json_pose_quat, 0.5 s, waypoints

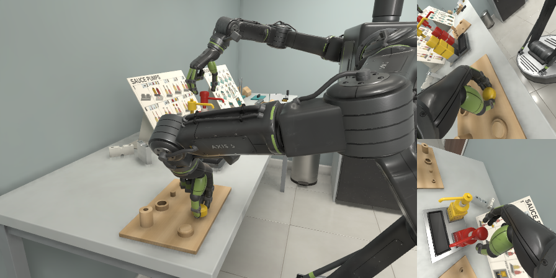R 536 -63 231, -4 -7 -100, 78 62 -8, 52, tips 15 13 124, 24 80 126, 7 80 126, -10 40 66, -22 39 59. L 411 362 29, 0 0 -100, 1 100 0, 26, tips 15 -26 124, 24 -67 125, 7 -68 125, -9 -41 58, -21 -40 52. Base. Camera 232 896 372, 27 -91 -31, -96 -29 0
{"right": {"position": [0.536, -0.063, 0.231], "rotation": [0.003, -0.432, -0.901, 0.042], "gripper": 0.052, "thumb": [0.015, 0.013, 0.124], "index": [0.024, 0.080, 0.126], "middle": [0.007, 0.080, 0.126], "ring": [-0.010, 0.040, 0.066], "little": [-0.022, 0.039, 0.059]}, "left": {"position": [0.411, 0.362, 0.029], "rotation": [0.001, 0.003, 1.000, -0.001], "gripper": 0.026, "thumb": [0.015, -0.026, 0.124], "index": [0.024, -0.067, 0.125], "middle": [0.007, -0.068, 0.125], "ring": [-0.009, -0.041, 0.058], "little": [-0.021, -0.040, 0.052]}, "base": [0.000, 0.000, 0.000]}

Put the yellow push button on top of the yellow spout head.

{"right": {"position": [0.516, -0.107, 0.264], "rotation": [0.002, -0.374, -0.927, 0.019], "gripper": 0.066, "thumb": [0.015, 0.004, 0.124], "index": [0.024, 0.089, 0.126], "middle": [0.007, 0.089, 0.126], "little": [-0.021, 0.039, 0.059]}, "left": {"position": [0.411, 0.362, 0.049], "gripper": 0.012, "thumb": [0.017, -0.046, 0.118], "index": [0.023, -0.057, 0.123], "middle": [0.006, -0.057, 0.121], "ring": [-0.010, -0.042, 0.056]}, "base": [0.000, 0.001, 0.000]}
